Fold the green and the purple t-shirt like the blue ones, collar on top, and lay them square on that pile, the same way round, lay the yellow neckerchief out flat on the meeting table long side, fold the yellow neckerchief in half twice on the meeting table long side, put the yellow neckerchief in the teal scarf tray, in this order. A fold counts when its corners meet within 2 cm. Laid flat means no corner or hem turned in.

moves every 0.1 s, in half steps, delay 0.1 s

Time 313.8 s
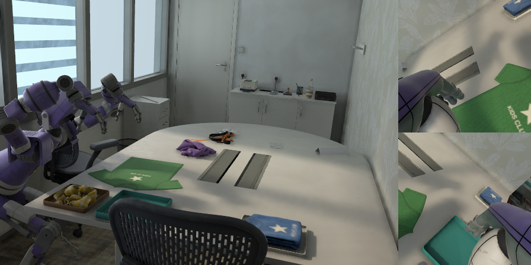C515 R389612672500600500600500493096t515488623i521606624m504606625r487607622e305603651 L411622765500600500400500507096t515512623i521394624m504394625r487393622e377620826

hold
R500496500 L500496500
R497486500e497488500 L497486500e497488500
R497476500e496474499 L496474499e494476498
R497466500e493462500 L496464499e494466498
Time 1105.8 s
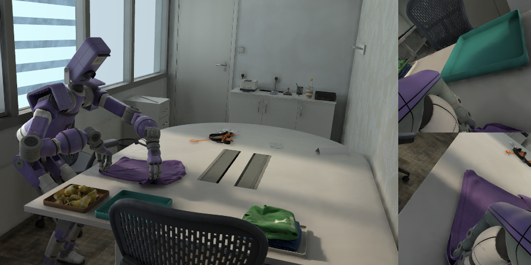C515 R382683742496600492546509588000t513545625i523551626m503547625r487547622e320640675 L452678711503600494471507595000t514461625i521450625m504452625r488453622e411623802

R501488520499500502500 L509470539
R502488521 L511470540497500500500
R503488520 L510472541496502499500
R503488520499500502500 L510472544
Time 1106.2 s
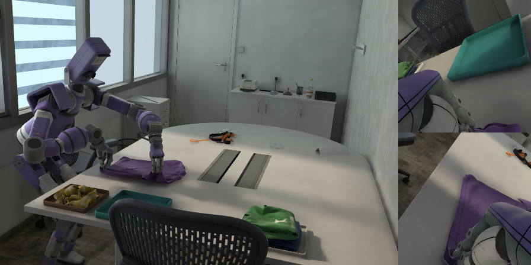C515 R383681746496600491546510588000t513545625i523551626m503547625r487547622e324642677 L454672718503600492471509595000t514461625i521450625m504452625r488453622e416621812

R502488521497500500500 L512470542496502499500
R502490521 L512470542496504499500
R502490521499500502500 L510472541496504499500e509488550
R504488522499500502500 L512472542494502498500
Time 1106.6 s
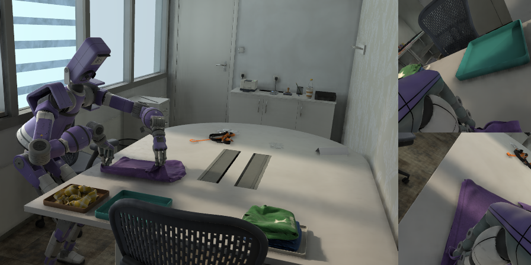C515 R383678750495599490546511588000t513545625i523551626m503547625r487547622e329645679 L457666728504599488474512596000t514461625i521450625m504452625r488453622e419620824

R504490522 L510474541494502501500
R503492520 L509480536496502499500
R502494514 L506486526496502499500
R501498506 L502494514
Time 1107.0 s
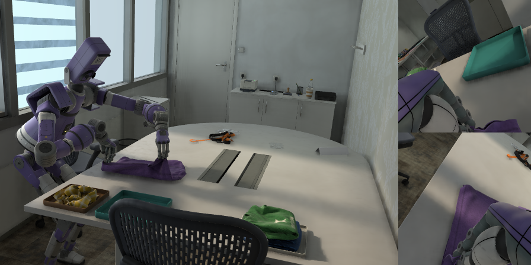C515 R384676755495599490546512588000t513545625i523551626m503547625r487547622e335647682 L459661735504599485475516595000t514461625i521450625m504452625r488453622e420619834

hold
R500500500
L501500498
hold
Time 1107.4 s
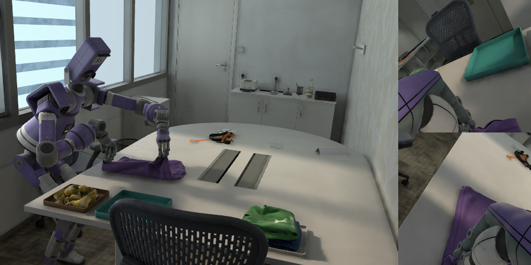C515 R384676756495599490546512588000t513545625i523551626m503547625r487547622e335648683 L460659738504598483476518595000t514461625i521450625m504452625r488453622e420619836

hold
hold
R503500507 L502500511
R502498514497500500500 L507502525498500499500
R505498521 L509504539496500499500
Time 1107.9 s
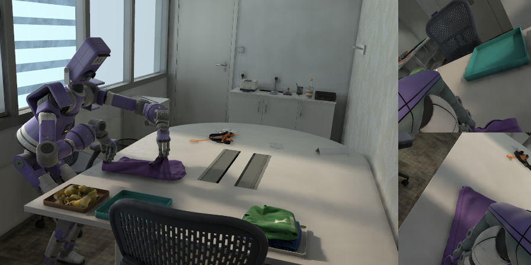C515 R384676756495599490546512588000t513545625i523551626m503547625r487547622e336648683 L460659738504598483476517595000t514461625i521450625m504452625r488453622e420619836

R507498525 L511504547494500498500
R507500525499500502500 L513508548494500498500
R508500523 L512512545496500499500
R508500523 L510514544496500499500e492508539
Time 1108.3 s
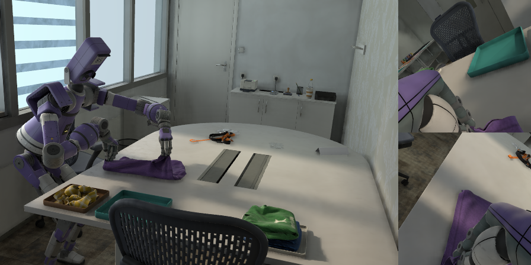C515 R386675761494599488546513588000t513545625i523551626m503547625r487547622e342651687 L462660748506598479476521595000t514461625i521450625m504452625r488453622e419621845

R504500522 L509514543494502498500e492506539
R503502520497500500500 L510520541494500498500e487518535
R504506518 L508528537493500500500e486522530
R504512518 L507534535e486522527
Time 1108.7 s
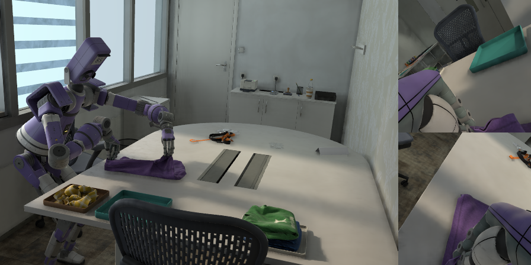C515 R387676765494599488546514588000t513545625i523551626m503547625r487547622e346653691 L464663756507597476477525594000t514461625i521450625m504452625r488453622e417624854

R504516518 L507538532496500499500e487524522
R504516515499500502500 L506538526494500498500
R504516515 L506540526494500498500
R504520512497500500500 L504542522494500498500
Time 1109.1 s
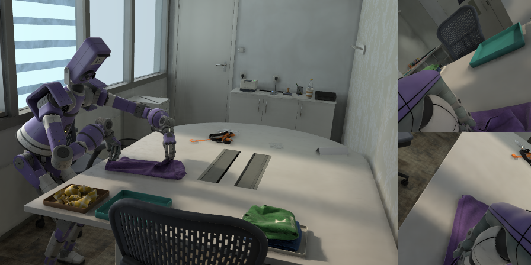C515 R388679770493599486546515588000t513545625i523551626m503547625r487547622e348655695 L466672764507595471477530593000t514461625i521450625m504452625r488453622e414629859

R502524511 L504542518496500499500
R501522508 L505538513496500499500
R500518507499500502500 L503526510
R499510504 L499514504
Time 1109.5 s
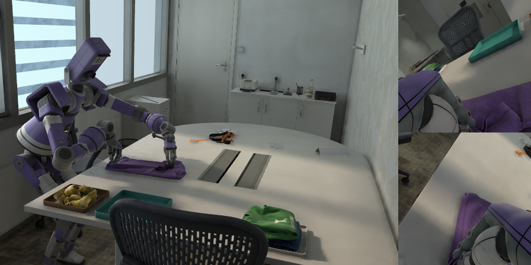C515 R389683772492599485546517587000t513545625i523551626m503547625r487547622e349657697 L467680767508594468477533592000t514461625i521450625m504452625r488453622e411635860

hold
hold
hold
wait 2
L499490492
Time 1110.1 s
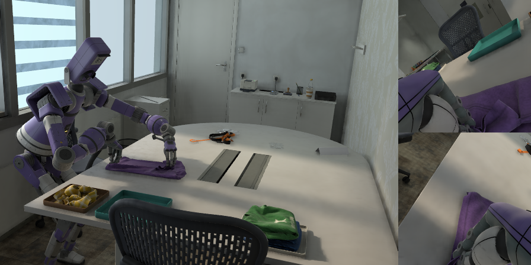C515 R389685773492598485545517587000t513545625i523551626m503547625r487547622e349658698 L467682768508594467477534591000t514461625i521450625m504452625r488453622e411636860

L497480483
R501498498 L496468475503500500500
L494460471
R500498497 L491458467504500501500
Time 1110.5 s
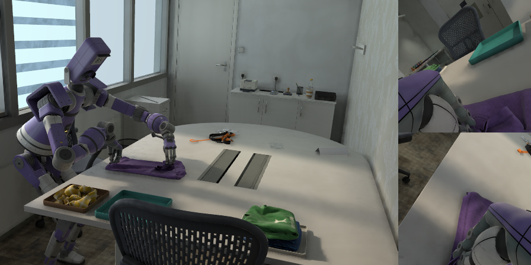C515 R389684772492598485545517587000t513545625i523551626m503547625r487547622e349658698 L467678765508594468477533592000t514461625i521450625m504452625r488453622e412634859

L493458465e517468483
R500498497 L494458464502500501500
R499498494 L494456464502500501500
R499496494 L493454465
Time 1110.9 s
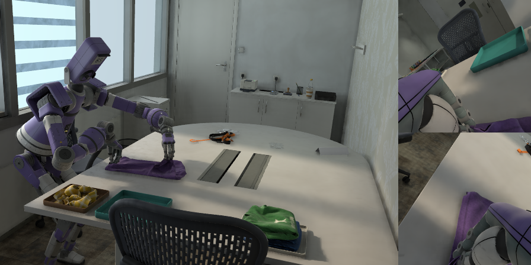C515 R389684772492598485545517587000t513545625i523551626m503547625r487547622e348657697 L465668757507595470477531592000t514461625i521450625m504452625r488453622e416628855

R500496497 L492448463503500500500
R500496497 L491452464504500501500
R499496494 L489458463
R499496494 L492470463502500501500
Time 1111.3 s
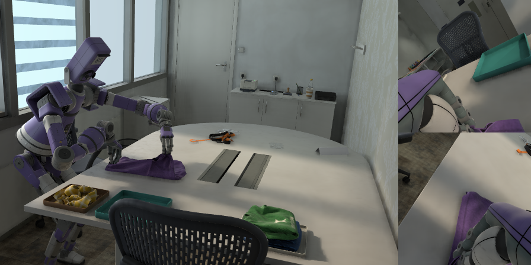C515 R388683771492598485545517587000t513545625i523551626m503547625r487547622e348657696 L463657749507596473477528593000t514461625i521450625m504452625r488453622e419623850

R499498494 L493486458502500501500
R497498493 L491510454
R496498492 L489528450e502504460
R499498492 L490536451
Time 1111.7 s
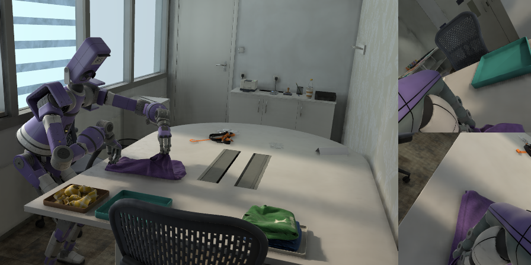C515 R388683770492598485545517587000t513545625i523551626m503547625r487547622e348656695 L461655741506596474477527593000t514461625i521450625m504452625r488453622e420621842

R500500493 L492532460
R498500496 L498516489497500498500
L504498515
L509488533496500499500
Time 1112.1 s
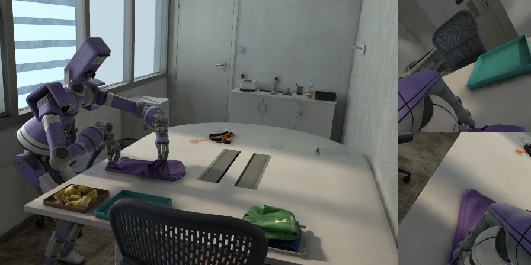C515 R388682768492598485545517587000t513545625i523551626m503547625r487547622e347655694 L460661734507596473477528593000t514461625i521450625m504452625r488453622e419623836

L507486535496500499500
L504490522
L501496508
hold
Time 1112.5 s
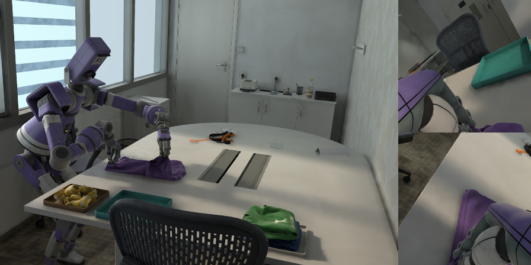C515 R388682768492598485545517587000t513545625i523551626m503547625r487547622e346655694 L461659739507595470477531592000t514461625i521450625m504452625r488453622e419623842

hold
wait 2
L501508508
R502500501 L504516515498500499500
L505524523
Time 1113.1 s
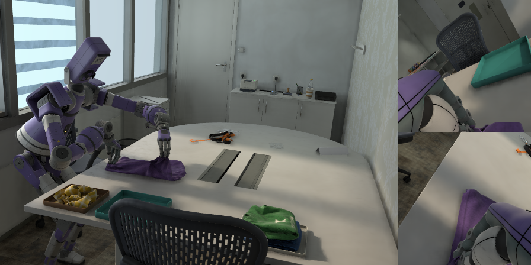C515 R388682768492598485545517587000t513545625i523551626m503547625r487547622e347655694 L461660740507595471477530592000t514461625i521450625m504452625r488453622e419623842

R500502503 L505528528497500500500
R500502503 L504528530497500500500
R501502506 L504528530497500500500
R501502506 L505530531
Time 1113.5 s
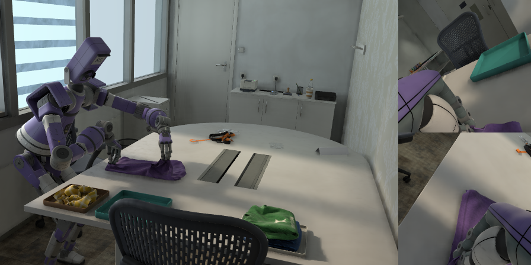C515 R388683769492598485545517587000t513545625i523551626m503547625r487547622e347656695 L462666746508595469477532592000t514461625i521450625m504452625r488453622e418627847

R500504503 L505530531498500499500
R500504503 L508530530497500498500
R501502506 L507530532496500499500e491512523
R501502506 L505530531e491512520
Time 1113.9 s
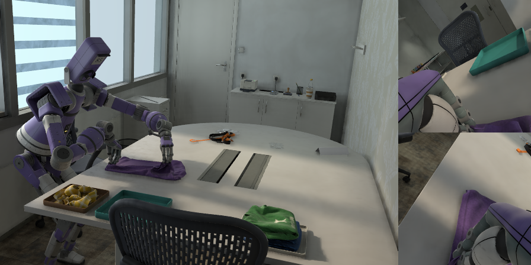C515 R388683770492598485545517587000t513545625i523551626m503547625r487547622e347656695 L464673753509594467477535591000t514461625i521450625m504452625r488453622e415631852

R501504506 L506526529498500499500
R503506507 L506528529497500498500
R503506507 L506528529
R503506507 L506526529
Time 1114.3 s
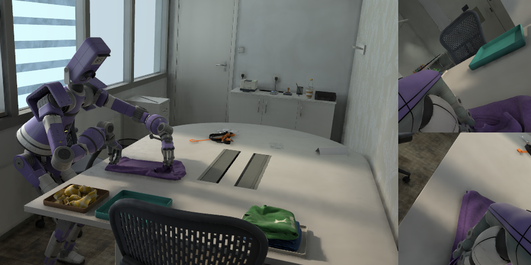C515 R389684771492598485545517587000t513545625i523551626m503547625r487547622e348657697 L465679760509593465477537590000t514461625i521450625m504452625r488453622e413635856

R501506508 L506524529499500502500
R501506508 L507520525
R501504506 L504516518
R500502503 L503506510
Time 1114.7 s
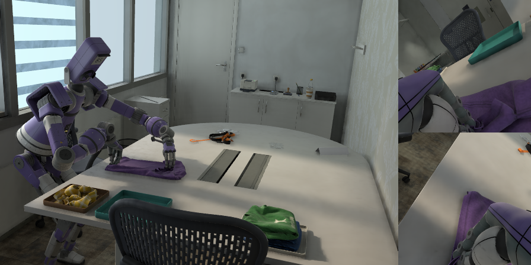C515 R389686773492598485545518587000t513545625i523551626m503547625r487547622e348658698 L467683765509593464477537590000t514461625i521450625m504452625r488453622e410638859

hold
hold
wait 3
L501496506498502499500
L502490511
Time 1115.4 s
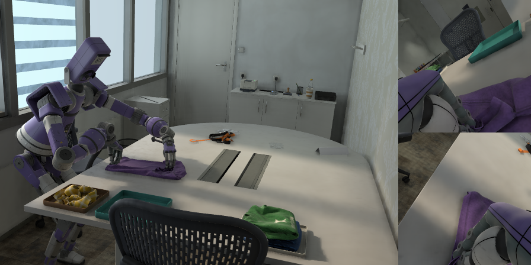C515 R389686773492598485545517587000t513545625i523551626m503547625r487547622e349658698 L467684766509593464477537590000t514461625i521450625m504452625r488453622e410639859

L503486517497502498500
L503486520496504499500
L504494522496506499500
L505500521496504499500
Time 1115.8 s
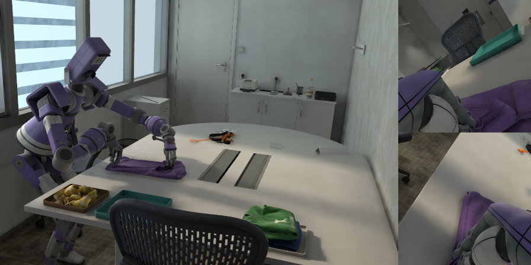C515 R389686773492598485545517587000t513545625i523551626m503547625r487547622e349658698 L467681769509592462480539590000t514461625i521450625m504452625r488453622e409639862

L504508522496504499500
L504512522496504499500
L504514518496504499500
L502514511
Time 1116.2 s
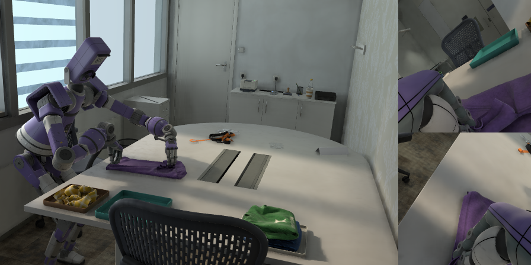C515 R389686773492598485545517587000t513545625i523551626m503547625r487547622e348658698 L468682774508591459482542589000t514461625i521450625m504452625r488453622e407641863

L501508506
hold
hold
hold
L499494492
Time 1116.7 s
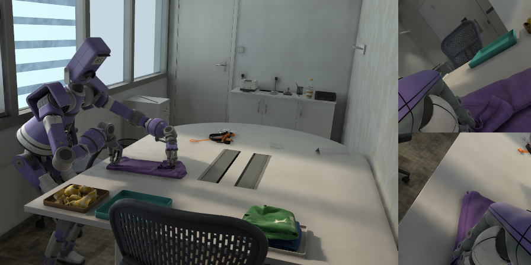C515 R389686773492598485545517587000t513545625i523551626m503547625r487547622e349658698 L468684776508590457484543589000t514461625i521450625m504452625r488453622e407642863

L497488483502498501500
L494484474504496501500e511482498
L492482470504496501500e514478498
L493488468504496501500
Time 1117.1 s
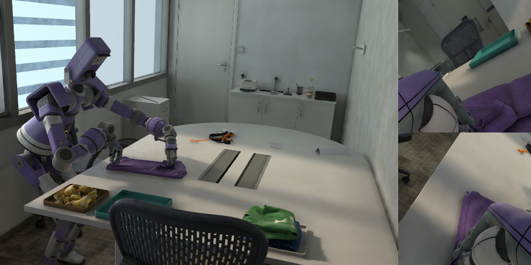C515 R389686773492598485545517587000t513545625i523551626m503547625r487547622e349658698 L468683773508591458483542589000t514461625i521451625m504452625r488453622e408640862

L494494464504496501500
L495500462504496501500
L494504464504496501500
L496502470
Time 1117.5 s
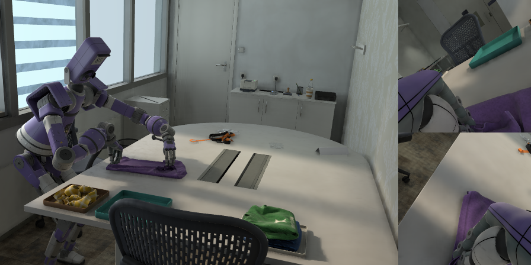C515 R389686773492598485545517587000t513545625i523551626m503547625r487547622e349658698 L466681765509592462479539590000t514461625i521451625m504452625r488453622e410638859

L496502478502498501500
L496502488
hold
L500498500
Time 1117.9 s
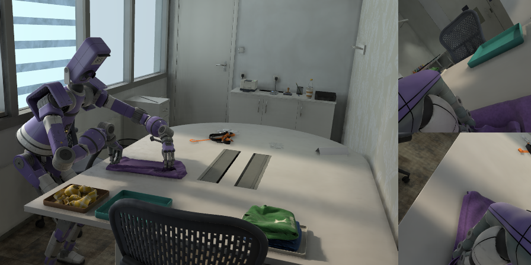C515 R389686773492598485545517587000t513545625i523551626m503547625r487547622e349658698 L465681760509593464477537590000t514461625i521450625m504452625r488453622e412637856

hold
L500498500
R501498498 L501488496
L499476492503500500500
R500496497 L498462486504500501500
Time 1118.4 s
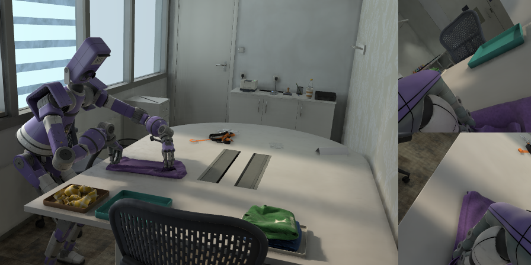C515 R389686773492598485545517587000t513545625i523551626m503547625r487547622e349658698 L465681760509593464477537590000t514461625i521450625m504452625r488453622e412637856

R498494496 L497454483504500501500e516466494
R496494495 L495450479504500501500e517462493
R497496493 L496448478504500501500
R499496494 L495452477503500502500
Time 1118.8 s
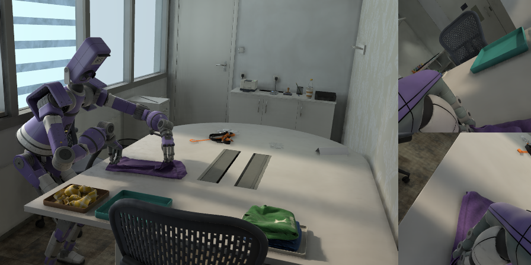C515 R389685772492598485545517587000t513545625i523551626m503547625r487547622e348657697 L465672757509594467477534591000t514461625i521450625m504452625r488453622e415630855

R500496497 L493450475503500502500
R498496496 L492448473506500502500
R499496494 L494444471506500502500
R500496493 L494454471504500501500
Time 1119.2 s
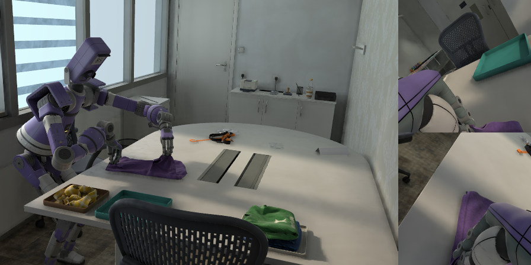C515 R389684771492598485545517587000t513545625i523551626m503547625r487547622e348657697 L463661751507595470477531592000t514461625i521450625m504452625r488453622e418623851

R499496494 L495468469504500501500
R498498496 L492494463
R497498493 L490516456e504500463
R497498493 L489534453e501506464
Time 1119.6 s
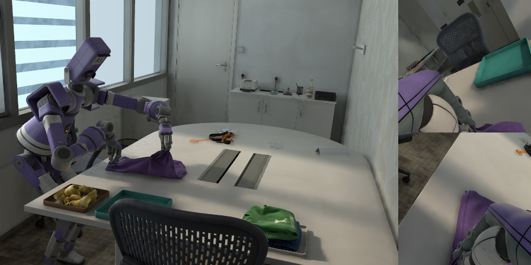C515 R388683770492598485545517587000t513545625i523551626m503547625r487547622e348656696 L462653745507596473477527593000t514461625i521450625m504452625r488453622e420619844

R497498493 L489542450
R499500494 L490542459
R501500496 L494530471
R500500497 L501512496497500498500
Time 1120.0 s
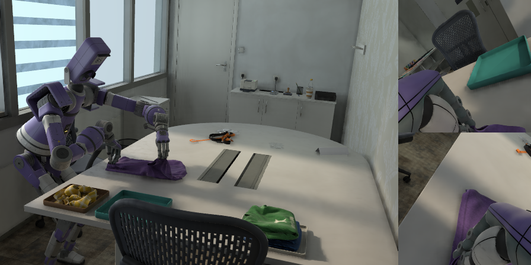C515 R388682768492598485545517587000t513545625i523551626m503547625r487547622e347656694 L459661734506596474477527593000t514461625i521450625m504452625r488453622e420622836

L505496521495500497500
L507486535496500499500
L506484536496500499500
L504490522
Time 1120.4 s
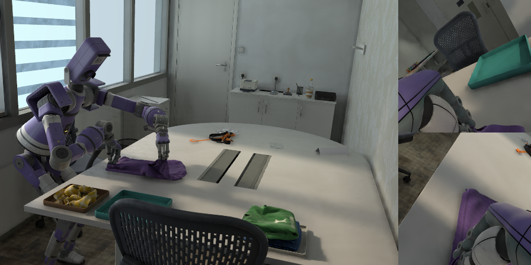C515 R388682768492598485545517587000t513545625i523551626m503547625r487547622e346655694 L460661736507595471477530593000t514461625i521450625m504452625r488453622e419623839

L501498508
hold
hold
hold
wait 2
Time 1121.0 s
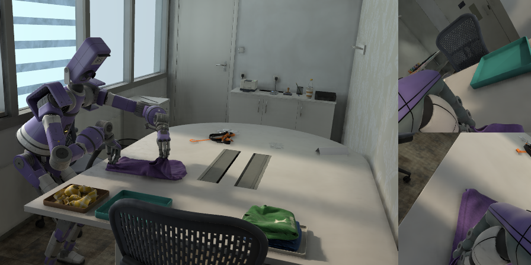C515 R388682768492598485545517587000t513545625i523551626m503547625r487547622e346655694 L460660739508595470477531592000t514461625i521450625m504452625r488453622e419623842

L503506507
R502500501 L502514514
L503522524497500500500
R500500503 L505528531
R501502506 L505530531497500500500
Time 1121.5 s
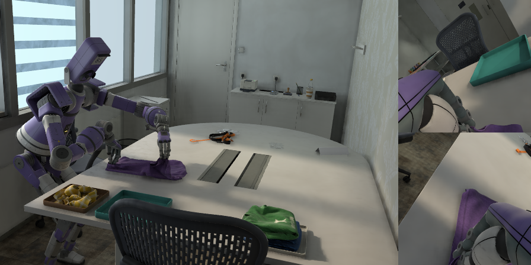C515 R388682768492598485545517587000t513545625i523551626m503547625r487547622e347656694 L461662741508595470477531592000t514461625i521450625m504452625r488453622e419625845

L506530529
R502504504 L506530529498500499500
R501504506 L507530532497500498500
R499504504 L507530532
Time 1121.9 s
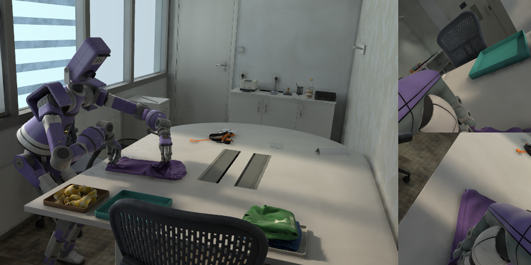C515 R388683769492598485545517587000t513545625i523551626m503547625r487547622e347656695 L462670749508594468477533592000t514461625i521450625m504452625r488453622e416629850

R499504504 L508532530497500500500e489516519
R500506507 L508532527496500499500e491514516
R501506508 L509532529
R503506510 L508532527497500500500
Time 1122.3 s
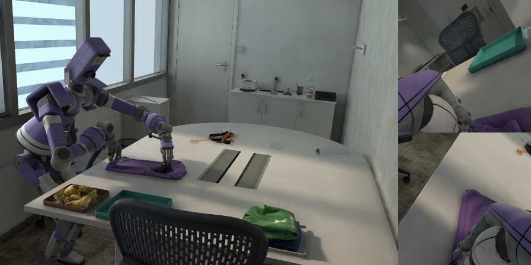C515 R388684770492598485545517587000t513545625i523551626m503547625r487547622e347657696 L464676755509593465477536591000t514461625i521450625m504452625r488453622e414633854

R505506511 L506530526
R503506510 L504526525
R503504510 L503518520
L503510510
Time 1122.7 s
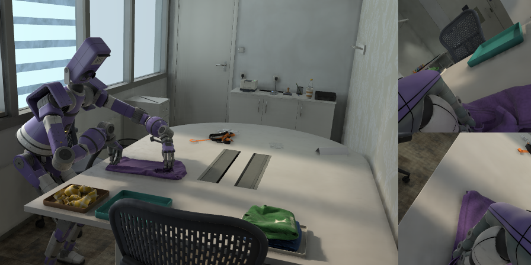C515 R389685773492598485545518587000t513545625i523551626m503547625r487547622e348658698 L466683761509593464477537590000t514461625i521450625m504452625r488453622e412637857

hold
hold
hold
Rt505528487i496480491m502492496 L499500502503500500500
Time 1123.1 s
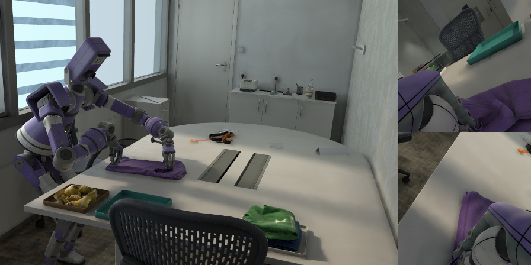C515 R389686773492598485545517587000t513545625i523551626m503547625r487547622e349658699 L466684762509593464477537590000t514461625i521450625m504452625r488453622e411638857

Rt504517492i497488495m501499498r500506501 L500498503507500500500t503480491i499510495m501501498r499494501
Rt502495498i499505499m499511501r500511501 L502498504510500503500t502499498i500491501m500488500r500489500
R500500503t502482500i499515500m499521501r499520500 L503498502512500504500t501513500i499483500m500485500r500477502
Rt502477500i499516499m500515500r500514499 L502498504512500504500t500517501i499480501m500481501r500484500
